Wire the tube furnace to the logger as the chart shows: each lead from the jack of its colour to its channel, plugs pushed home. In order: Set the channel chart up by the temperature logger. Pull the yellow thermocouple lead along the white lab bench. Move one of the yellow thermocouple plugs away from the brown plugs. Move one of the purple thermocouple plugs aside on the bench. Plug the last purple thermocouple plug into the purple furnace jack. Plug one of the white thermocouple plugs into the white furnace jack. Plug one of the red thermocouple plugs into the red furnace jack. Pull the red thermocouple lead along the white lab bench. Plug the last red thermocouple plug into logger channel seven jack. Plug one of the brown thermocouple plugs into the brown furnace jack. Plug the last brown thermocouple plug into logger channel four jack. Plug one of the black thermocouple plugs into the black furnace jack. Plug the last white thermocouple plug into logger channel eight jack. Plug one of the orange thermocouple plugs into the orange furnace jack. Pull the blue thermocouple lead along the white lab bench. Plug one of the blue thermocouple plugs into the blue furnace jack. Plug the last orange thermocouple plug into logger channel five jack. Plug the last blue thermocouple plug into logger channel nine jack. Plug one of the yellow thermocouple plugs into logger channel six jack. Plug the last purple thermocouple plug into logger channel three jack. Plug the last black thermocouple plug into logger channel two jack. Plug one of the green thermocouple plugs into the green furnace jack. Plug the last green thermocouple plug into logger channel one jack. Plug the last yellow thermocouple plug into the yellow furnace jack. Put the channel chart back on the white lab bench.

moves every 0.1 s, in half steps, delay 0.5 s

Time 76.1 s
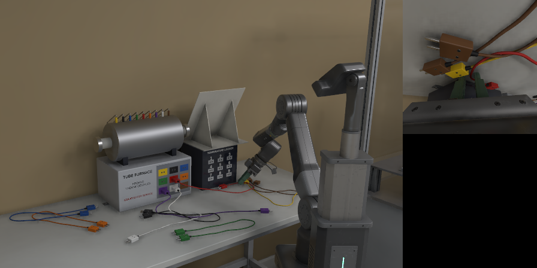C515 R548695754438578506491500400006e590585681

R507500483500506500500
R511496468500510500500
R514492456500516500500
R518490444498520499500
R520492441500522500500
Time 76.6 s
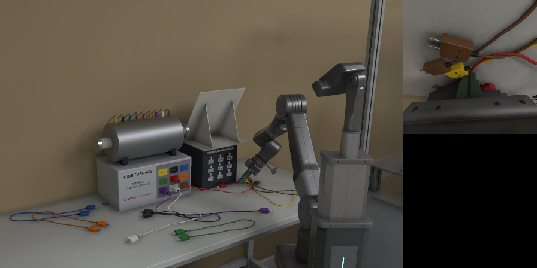C515 R548695754438578506490500400003e590585680

R520494441500522500500
R521496444501520498500
R519500452500516500500
R517504466498514499500
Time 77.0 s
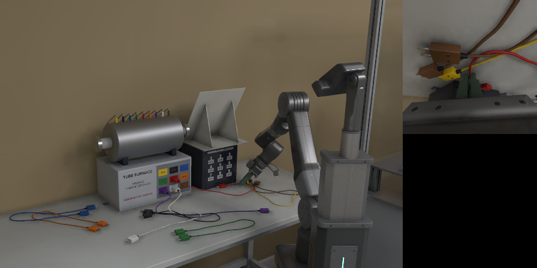C515 R551694747439578512481500402003e592579673

R512508477498508499500
R506506485500504500500
R505504494
hold
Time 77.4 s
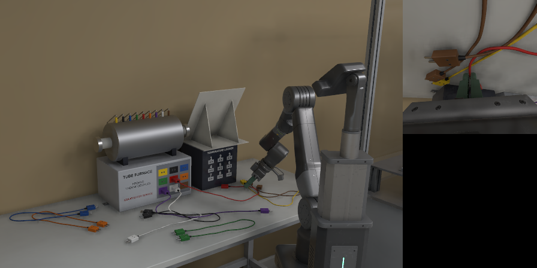C515 R555693735442579522466501406003e594573663

hold
hold
R501498498500500500500
hold
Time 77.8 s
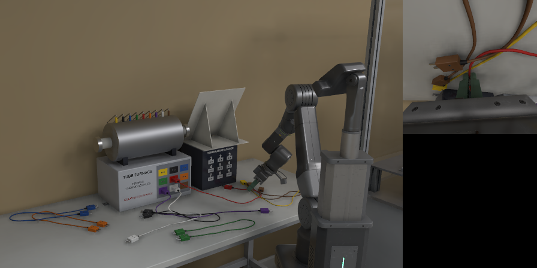C515 R557694731443578525460500408003e595572661

hold
hold
R501500498500500500536
hold
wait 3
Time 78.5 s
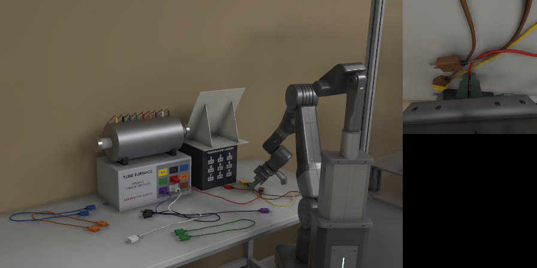C515 R557694731443578525460500408003e595572661

R500500500
R500498500
R504492498498500499500
R511478495498500496500
R517452490499500494500
R519424487497500493500
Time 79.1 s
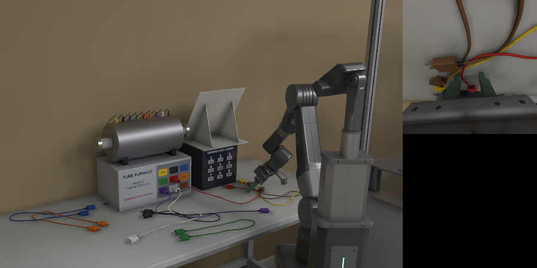C515 R557694730443578525460500408039e595572661

R519400487496500492500
R511390495495500489500
R481400506495498489500
R448426517495496489500
